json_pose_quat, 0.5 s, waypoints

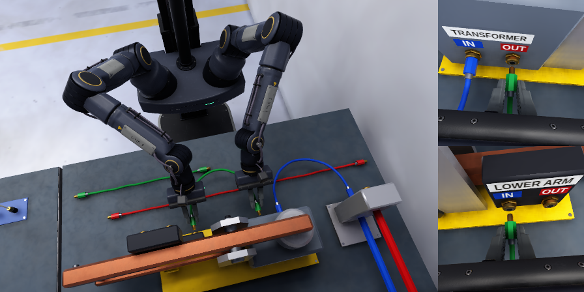R 666 -96 78, 60 0 -80, 0 -100 0, 16. L 664 117 77, 67 -1 -74, -1 -100 0, 16. Base. Camera 859 -45 1005, -41 9 -91, 22 97 -1
{"right": {"position": [0.666, -0.096, 0.078], "rotation": [0.001, -0.949, 0.003, -0.315], "gripper": 0.016}, "left": {"position": [0.664, 0.117, 0.077], "rotation": [0.002, 0.934, -0.002, 0.357], "gripper": 0.016}, "base": [0.000, 0.000, 0.000]}

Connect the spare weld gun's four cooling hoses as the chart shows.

{"right": {"position": [0.678, -0.096, 0.078], "rotation": [0.001, -0.949, 0.002, -0.316], "gripper": 0.000}, "left": {"position": [0.676, 0.117, 0.078], "rotation": [0.004, 0.933, -0.001, 0.360], "gripper": 0.000}}
